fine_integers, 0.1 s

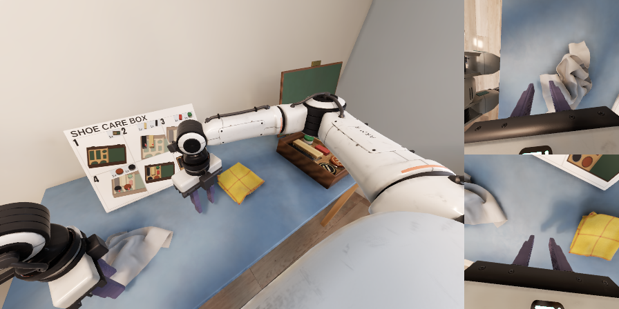R 430 -121 72, 0 0 -100, 24 -97 0, 39. L 364 147 56, 0 0 -100, 95 31 0, 40. Base. Head -32 40. Camera 142 -45 519, 65 -41 -64, -53 -85 0
43041,-12051,7198,31171,3791,-4,3947,36389,14702,5563,-18440,-25424,25,4022,0,0,0,-5593,6974

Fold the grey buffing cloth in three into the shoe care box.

42290,-9104,6997,31380,-1132,-8,3946,36389,14680,5633,-18447,-25432,31,4022,1,3,3,-5563,6973
